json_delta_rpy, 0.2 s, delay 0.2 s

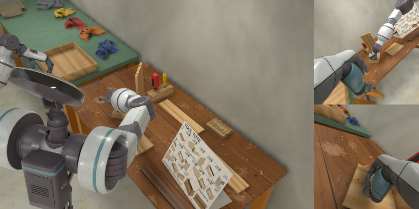R 878 141 26, 8 -1 -100, 100 1 8, 0, tips 24 46 133, 27 69 135, 9 55 83. L 620 483 441, 0 0 -100, -65 76 0, 39, tips 21 -29 153, 30 -87 154, 6 -88 154. Base. Camera -617 -596 1500, 72 23 -66, 29 -96 -1

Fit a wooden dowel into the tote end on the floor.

{"right": {"thumb": {"thumb_x": 0.7, "thumb_y": 1.1, "thumb_z": 0.3}, "index": {"index_x": 0.8, "index_y": -1.3, "index_z": -0.7}, "middle": {"middle_x": 0.0, "middle_y": 0.9, "middle_z": -3.4}}}
